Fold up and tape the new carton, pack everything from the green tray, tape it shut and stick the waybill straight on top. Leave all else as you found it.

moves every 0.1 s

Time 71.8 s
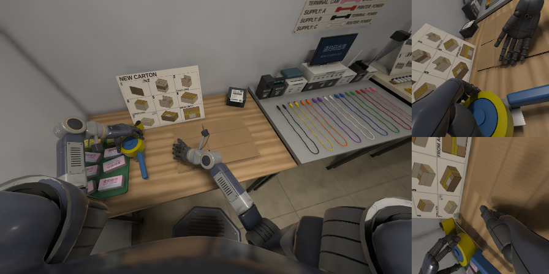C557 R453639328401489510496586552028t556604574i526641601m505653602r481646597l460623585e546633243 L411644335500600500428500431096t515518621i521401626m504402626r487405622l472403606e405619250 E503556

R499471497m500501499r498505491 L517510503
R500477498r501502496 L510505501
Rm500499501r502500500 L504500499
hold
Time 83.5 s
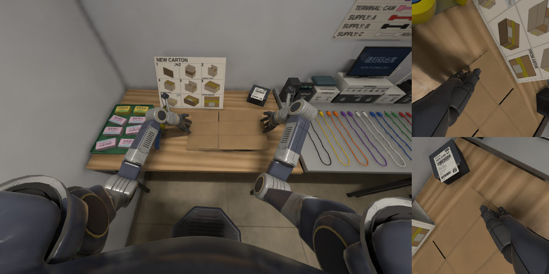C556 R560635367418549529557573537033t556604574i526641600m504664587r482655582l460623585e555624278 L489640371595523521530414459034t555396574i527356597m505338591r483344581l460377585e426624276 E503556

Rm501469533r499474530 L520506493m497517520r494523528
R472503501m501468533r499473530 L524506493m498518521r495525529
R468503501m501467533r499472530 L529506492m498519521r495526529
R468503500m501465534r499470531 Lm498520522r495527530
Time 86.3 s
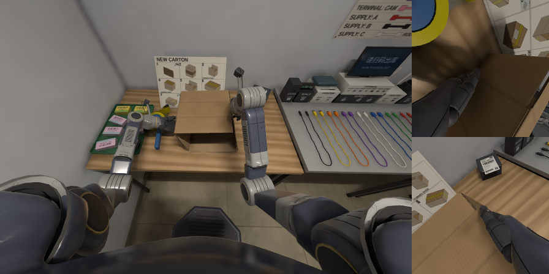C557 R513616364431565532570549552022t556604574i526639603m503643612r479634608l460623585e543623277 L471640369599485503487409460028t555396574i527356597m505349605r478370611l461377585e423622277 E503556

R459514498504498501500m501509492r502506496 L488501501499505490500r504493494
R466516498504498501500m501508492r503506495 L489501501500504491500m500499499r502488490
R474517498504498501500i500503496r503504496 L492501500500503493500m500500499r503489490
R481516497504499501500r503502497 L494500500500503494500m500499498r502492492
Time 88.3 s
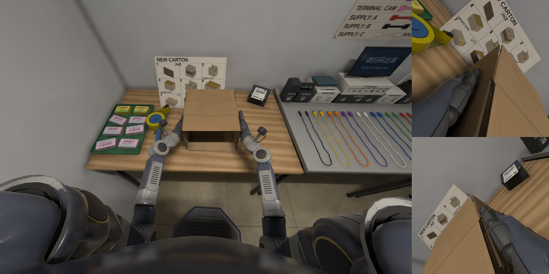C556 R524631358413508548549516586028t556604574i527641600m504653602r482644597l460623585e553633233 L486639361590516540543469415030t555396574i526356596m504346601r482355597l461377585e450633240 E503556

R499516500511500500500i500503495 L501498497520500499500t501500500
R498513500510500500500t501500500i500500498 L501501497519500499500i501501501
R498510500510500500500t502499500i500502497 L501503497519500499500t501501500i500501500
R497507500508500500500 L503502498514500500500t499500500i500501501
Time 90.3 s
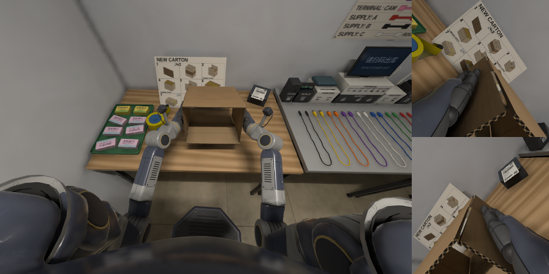C556 R526619363412517544548536580029t553605574i527644596m504654601r483645597l460623585e552633247 L489619364588519543547464419030t555396575i527356596m505346601r483355597l461377585e440633250 E503556

R498474511475497499500i500499500m500500499 L509473507476499500500m501505505e461481570
R499477513473497499500t500499503m500499500r500499501 L510476509474500500500t500501501m501502502r500502502e470472574
R500481514472497499500t501498502i500500501l501499501 L511480510473500500500t500500501m500502502r499502503e481465571
R500486514472497499500t502498502 L512484510474500499500e492463563
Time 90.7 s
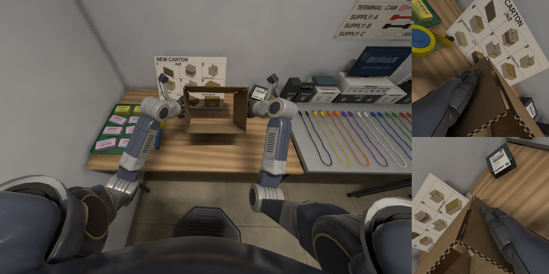C557 R527610368411533532546564561029t553604575i527643596m504653602r482645597l460623585e550625274 L490611368587534536549436442030t555396575i527357597m505346602r483355597l461377585e427622279 E503556

R500491514473496499500t499499502l501498501 L511490510474500499500e499464553
R499497514474496499500t500499502m500499502 L510496510474500499500t502501501r500502502
R498503513474497499500t502498502r500498502 L510502511475500499500t503502501i500503503r500501501
R498510513475498499500t503498501 L510508510477500498500
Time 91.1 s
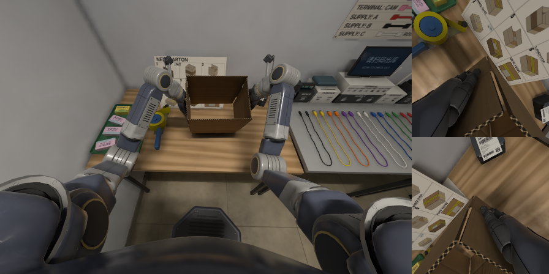C557 R529609374411543513545583534029t554604575i527644597m505653602r483645597l461623584e552610295 L492610373587545522550417473030t556396574i527356597m505346601r482355597l461377585e428608298 E503556

R497515512477498499500m500500501l500498502 L509513510479500498500m500503503r500502502
R496517510479497499500r499498502 L508516509481500498500t502502501
R497519508481498499500t502498502i500500499m499500500l499498502 L508516508483500498500t501501501
R499515504487499500500t501498502m499498502r499498502 L505511505489500498500m500503503
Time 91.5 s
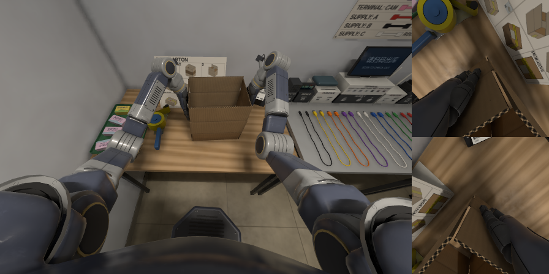C557 R530617379412547497547588508030t557604574i527644596m505654602r483644598l461621585e554596305 L493618376587548509548412501030t556396574i527357597m504347602r482355597l461377585e433600306 E503556

R502508500i500499500r499498503l499499502 L501504501496501498500t500501502i500503503m500503504
R505503498i500500501m500499500l499500501 L496499498r501501502
R507500498t497500502m500501499r499499502l500500501 L493498497
R507498499t498501501r500501499l500502499 L493499499t500499500i500500501m500501501r500499499
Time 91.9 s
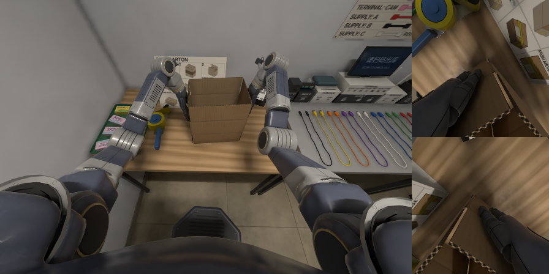C557 R532619380412547494547588504031t557602576i527644596m504653603r482643600l460621587e555594306 L492619376588547506546412503028t556397576i527359599m504349605r483356599l461377585e433600306 E503556

R504498500t499502499r500502498l500502498 Lt499499499i500498498m500498497r500499498
Ri500501499r501502497 L499499499i500498498m500497497
R501499499l500501498 Lt500500499i500498498
Rl500502498 Lt500500499m500499499
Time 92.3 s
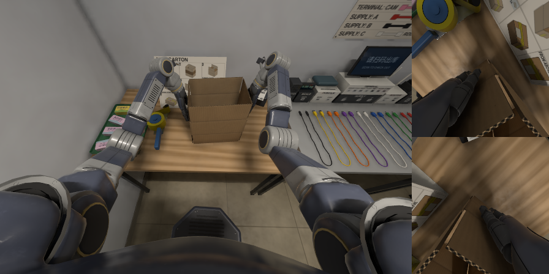C557 R533618380412547494546588504030t556604575i527644596m504654602r483644598l460621587e556593307 L491619376588547506546411503030t555396575i527357597m504347602r482355597l461377585e432600306 E503556

Ri500501499
hold
R500499498l500502498 Li500500499
L499500499
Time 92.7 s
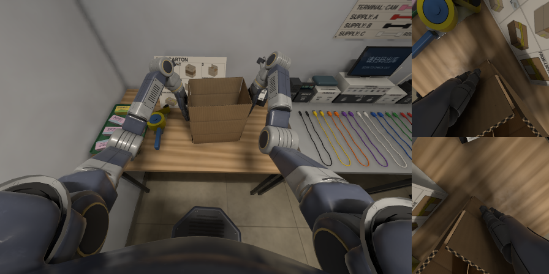C557 R533618380412547494547588504031t556604575i527645595m504654602r483645597l460624585e556593307 L491619377588547506546412503030t556396574i527356597m504347602r482355597l461377585e432600306 E503556

Li500500499
hold
L500499499i500500501
R503499497501499500500 L499497499
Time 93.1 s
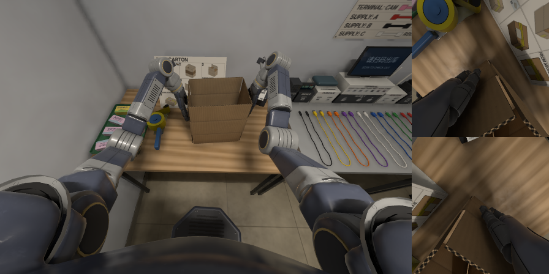C557 R533618380412547494547588504031t556604575i527645595m504654602r483645597l460624585e556593307 L490619377588547506546412503030t556396574i527356596m504347602r482355597l461377585e432600306 E503556

R513496493505496499500 L495489501503499499500
R524493489511493499500 L490480502507499497500e489499498
R530490484516489499500 L488474500511499495500i500499499e486503494
R529487480520486499500 L488470498513499493500i500499498e487507490
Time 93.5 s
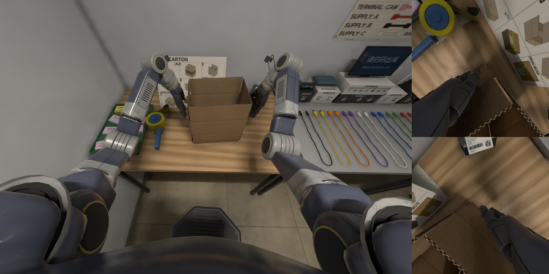C557 R542616376413549492546586522031t556604575i527645595m504654602r483645597l460624585e560599303 L487611378590542512543410495030t556396574i527356597m504347602r482355597l461377585e428600304 E503556

R523485479521484499500 L490469495514499493500
R515483480521482500500 L492470492514499493500
R507481483520481501500 L494469489513499494500i500499498
R501479485519480501500 L495467488511500497500
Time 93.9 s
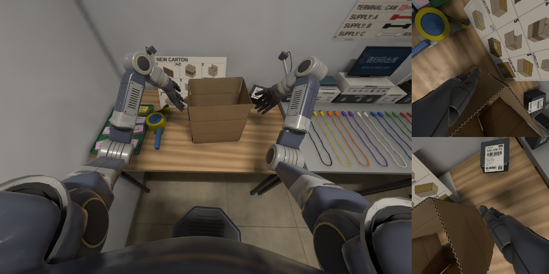C557 R549609368416553486536572559031t556604575i527645595m504654602r483645597l460624585e564607297 L483598375593530521534409477029t556396574i527358599m504347602r482355597l461377585e424605299 E503556

R501477486517478501500 L495464488507501501500
R500477488514478502500 L497465488502501504500i500498497
R493483490509482501500e507494504 L506473492499501505500e498477517
R486490491504487499500e507497501 L512482497498501505500
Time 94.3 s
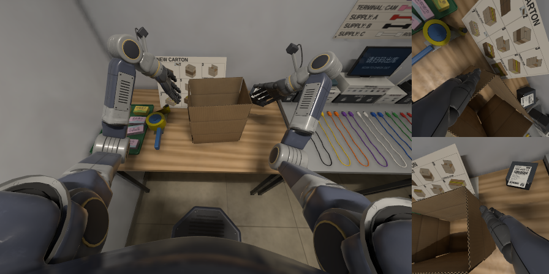C557 R548600362422556472512558581031t556604575i527645595m504654602r483645597l460624585e567606297 L483584371592533522538412472029t556396574i526359600m504347602r482355597l461377585e423599304 E503556

R490495495502494499500e505498500 L508491499498501504500
R497498498 L503496498
R499499498500500501500 L500499498
hold
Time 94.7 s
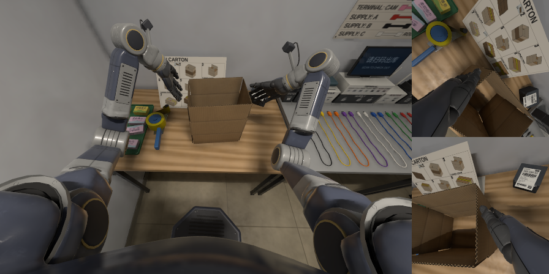C557 R546599360424557469508556582031t556604575i527645595m504654602r483645597l460624585e568605297 L485582371591537520541413473029t556396574i526359600m504347602r482355597l461377585e423595306 E503556

R501498498502498500500 L501500500
R507495495509491501500e516500495 L506500503503500500500
R513492491517484501500e530500489 L511501505505500500500
R515495489520480501500e532501486 L515501504506500500500
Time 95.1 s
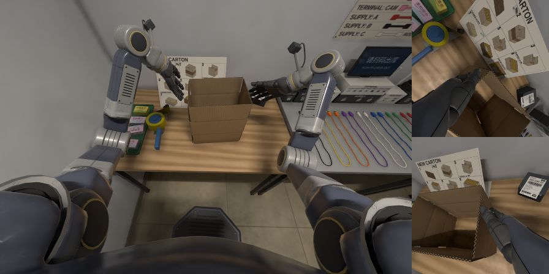C557 R549597359428560467496545589031t556604575i527645595m504654602r483645597l460624585e575606294 L487582372591536522541414470029t556396574i526359600m504347602r482355597l461377585e425596306 E503556

R513500490520479502500e527502486 L517500502506500500500
R508507492521479502500e515505488 L517500501504500500500
R502512495522478502500e504507491 L518500500503500499500i500499498
R497515497523477502500 L519499499503501497500i501498497
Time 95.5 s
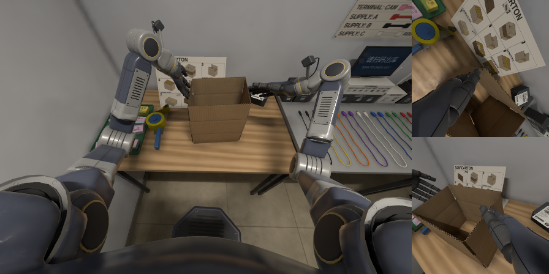C557 R553600356437570465465514592031t556604575i525646595m504654602r483645597l460624585e582608289 L495582374591534524541416464029t556396574i526359600m504347602r482355596l461377585e427597307 E503556

R494517499523476502500i502498502 L519500499503502497500r500501501l500502502
R492520502524476502500m501501498 L519505500502502497500
R491523503524476502500i503499501 L518511501501501496500i500497496r500502503l500502501
R488525505523475501500i500499500m504500500 L515517502500501496500l499499498
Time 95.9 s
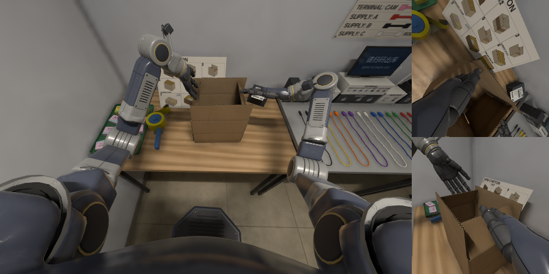C557 R551609357445579472436482574031t556604575i527644597m500655599r483645597l460624585e580610288 L502584375592530523537416461029t556396574i527360601m505345601r483354595l461379587e431599307 E503556

R484526507523475501500m505498503 L512522502500502496500m500502502r499502503
R478526509523476501500i499500500m506498503 L507525502r499503503
R474524511523476501500m506497504 L502525502r499502502
R469521512522477500500m503497503r500499501 L497519501m500499499r499501501
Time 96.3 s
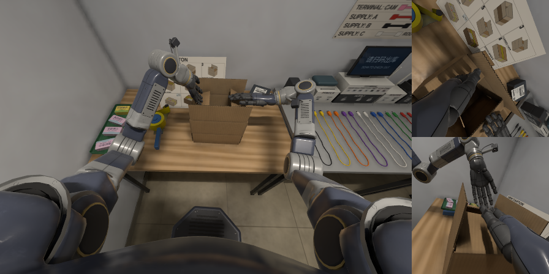C557 R543620362451585483417459537030t556604575i527644596m506654602r482646596l460624585e577608292 L506593376593528522535415460028t556396574i526360601m505348603r483357600l460377585e433604304 E503556

R465517512520478500500m499499500r500499502 L493513500r499499499
R461514511518480500500m498501499l500499501 L491507499
R459513508516484500500l500499501 L490503499r498498498
R463514503510490499500 L489501499r498497497
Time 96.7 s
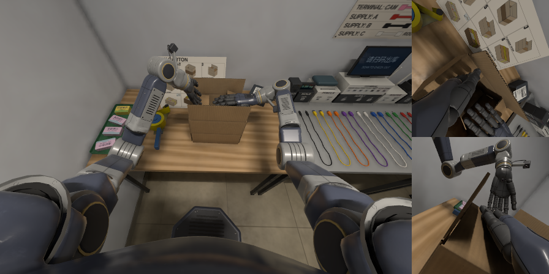C557 R527627367453588494412452499030t556604574i527644596m505654602r482645597l461623586e569602299 L503596375594528522534415460028t556396574i526360601m505348603r483358601l460377585e431606301 E503556

R469516499505495499500l499501498 L490501498m499498498e493499498
R480519498 L493501499
R490519499 L496500499r499498497
R496512499t499500501l500502497 Lr499498497
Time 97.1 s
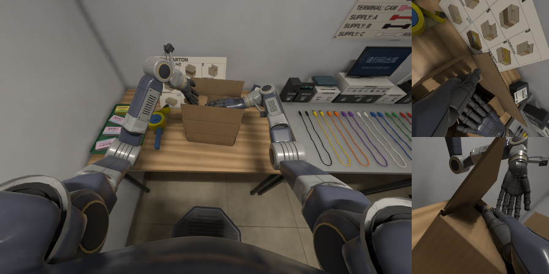C557 R519635367453588495412453493030t556604574i527644596m505654602r482645598l460621587e565603300 L501596375594527522534415460029t556396574i526360601m505346602r483356599l460377585e430606301 E503556

L499501499m499500500
R499503499500500500500 Lr498497497
Rt501500500
Rm499500500
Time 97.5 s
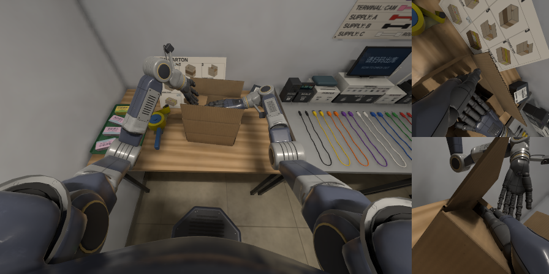C556 R518635367454589496412454492030t556604575i527644596m505654601r482645598l461621587e565603300 L501596375594527522534415460029t556396574i526360601m504346601r483356598l460377585e429606301 E503556

R498502499 Lr498499499
R496499497500503500500 Lm500501500r498500499
R492496495500506500500t499500500
R489496493500510501500t498501500 Lr498499498
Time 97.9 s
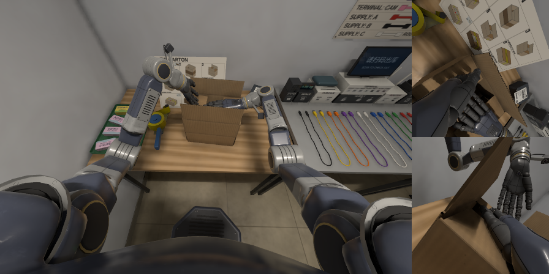C557 R516635366454589498411454496030t557603574i527644596m504654601r482645598l461621587e565607297 L501596375594528522534415460028t556396574i526359601m504347602r482357599l460377585e430606300 E503556

R488498491500513501500 Lr498496494
R491502492500510501500
R495504495500505501500 L497497498500502500500
R498504498t501500500 L488481495503512501500r499498497
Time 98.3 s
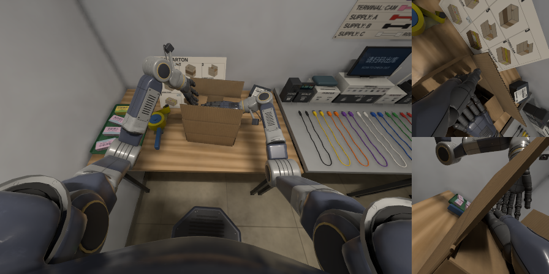C557 R512635364453588504412453508030t555604574i527644596m504654601r482645597l461621587e563615289 L500595375594528521534415459028t556396574i526359601m504347602r482355596l460377585e429606301 E503556

R499503499500501500500 L480464492506522502500r499497497
Ri500499501 L480457491507526502500r501501502
R500503499t499500500r500499500 L486458492508528503500r502502503
L492463496511530504500
